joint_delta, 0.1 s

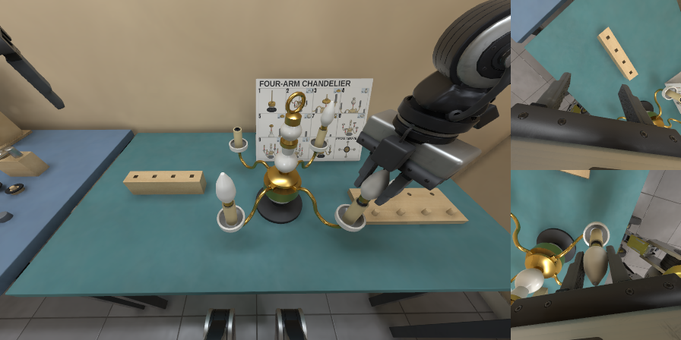R joints 125 61 -107 133 -69 88 -48, 307 -206 236, 0 1 -100, -89 -46 -1, 33. L joints 134 73 -99 112 -76 110 -101, 365 354 356, 20 8 -98, 64 -77 7, 76. Torso joints 362. Base. Head 0 46. Camera 121 0 477, 70 0 -72, 0 -100 0

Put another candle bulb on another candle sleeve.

R531495465505503483778467 L500500500501500500501500 B500500500 E501499
